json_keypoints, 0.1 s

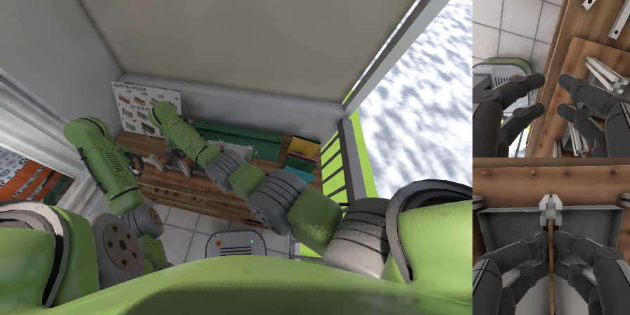R 510 231 180, -1 0 -100, 25 97 0, 0, tips 18 -7 145, 18 7 145, -18 7 145, -18 -7 145. L 407 404 228, 0 0 -100, 100 -2 0, 13, tips 19 14 147, 18 -14 147, -18 -15 147, -18 15 146. Base. Camera 101 0 830, 50 -3 -86, -5 -100 0
{"right": {"points": [511.0, 230.5, 300.1, 507.4, 221.3, 180.0, 512.4, 240.6, 180.1], "thumb": [18.4, -6.6, 145.3], "index": [18.4, 6.9, 145.4], "middle": [-18.4, 6.6, 145.4], "ring": [-18.4, -7.0, 145.3]}, "left": {"points": [407.3, 404.0, 348.4, 423.6, 403.4, 228.4, 390.9, 404.0, 228.4], "thumb": [18.6, 14.3, 146.6], "index": [18.4, -14.4, 146.7], "middle": [-18.4, -14.6, 146.9], "ring": [-18.4, 14.5, 146.4]}, "base": [0.0, 0.0, 0.000]}

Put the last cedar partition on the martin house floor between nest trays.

{"right": {"points": [510.5, 230.5, 290.3, 507.3, 221.7, 170.3, 512.4, 241.1, 170.4], "thumb": [18.4, 12.7, 134.5], "index": [18.4, -20.9, 128.6], "middle": [-18.4, -20.4, 129.4], "ring": [-18.4, 20.9, 128.5]}, "left": {"points": [407.4, 403.7, 348.4, 423.7, 403.2, 228.4, 390.9, 403.8, 228.5], "index": [18.4, -15.0, 146.6], "middle": [-18.4, -14.6, 147.0], "ring": [-18.4, 14.3, 145.7]}, "base": [-0.1, -0.1, 0.000]}
